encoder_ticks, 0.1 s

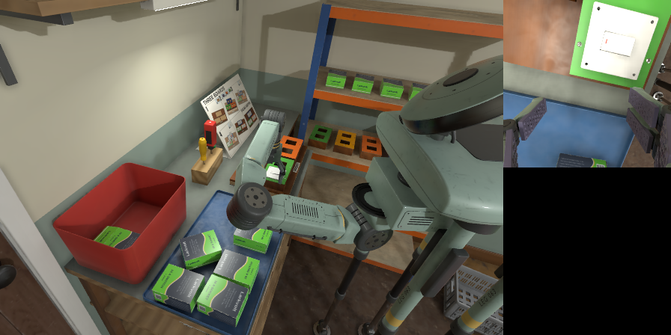R joints -14 105 73 118 69 97 -11, 495 -300 106, 1 -1 -100, -99 12 -1, 96. Torso joints 618. Base. Camera 588 548 788, -3 -80 -60, -100 -1 6
1888,3247,2876,3389,2835,3151,1927,96,618,0,0,2048

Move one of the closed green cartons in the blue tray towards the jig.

1770,3235,2860,3422,2845,3162,1893,96,618,0,0,2048
